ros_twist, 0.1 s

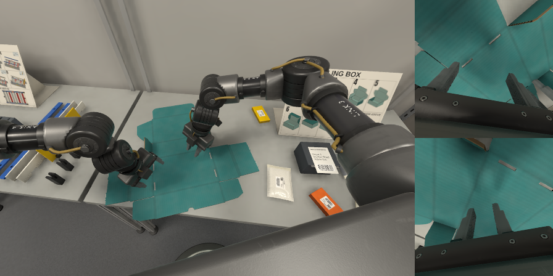R 522 -57 58, 1 26 -96, -80 -58 -17, 33. L 452 107 73, 21 -23 -95, 60 -74 31, 90. Head -14 52. Camera 124 -17 650, 60 -15 -79, -24 -97 0

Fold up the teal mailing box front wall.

right_twist: {linear: {x: -0.018, y: 0.116, z: -0.019}, angular: {x: -0.04, y: 0.35, z: -1.10}}
right_gripper: {position: 0.000}
left_twist: {linear: {x: -0.165, y: -0.020, z: -0.004}, angular: {x: -0.06, y: -0.05, z: 1.16}}
left_gripper: {position: 0.090}
head: {pan: 0.00, tilt: 0.00}
